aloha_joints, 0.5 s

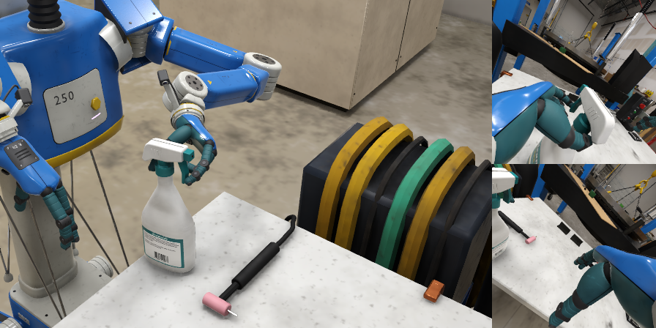R joints 32 93 2 115 -92 87 -146, 491 -367 231, 0 0 -100, 100 0 0, 96, tips 15 -12 123, 21 106 124, 4 106 125. L joints 65 41 -53 123 22 -52 139, 536 -129 212, 13 -96 -26, -99 -13 0, 40, tips 15 -8 124, 15 -82 125, 6 -43 74. Torso joints 547. Camera 1142 -780 849, -47 67 -57, 80 60 5
[1.130, 0.715, -0.925, 2.142, 0.391, -0.914, 2.432, 0.41, 0.015, -0.008, 0.124, 0.015, -0.082, 0.125, 0.006, -0.043, 0.074, 0.561, 1.623, 0.037, 2.010, -1.606, 1.514, -2.543, 1.00, 0.015, -0.012, 0.123, 0.021, 0.106, 0.124, 0.004, 0.106, 0.125, 0.547]

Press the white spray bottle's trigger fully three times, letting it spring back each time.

[1.134, 0.718, -0.932, 2.158, 0.383, -0.926, 2.447, 0.13, 0.017, -0.040, 0.119, 0.018, -0.053, 0.119, 0.006, -0.043, 0.071, 0.558, 1.624, 0.041, 2.011, -1.606, 1.513, -2.542, 1.00, 0.015, -0.012, 0.123, 0.021, 0.106, 0.124, 0.004, 0.106, 0.125, 0.547]
